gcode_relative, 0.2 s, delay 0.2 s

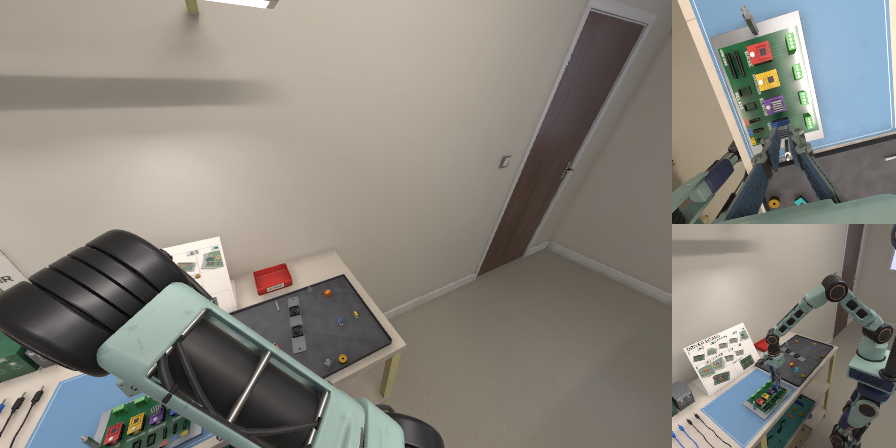R 428 355 76, 0 0 -100, 100 -1 0, 15. Base. Camera 1 96 741, 78 -38 -51, -44 -90 0

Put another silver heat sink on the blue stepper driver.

G91 G1 X0.5 Y-1.4 Z-4.6 A0.0 B0.0 C0.0 S0.0
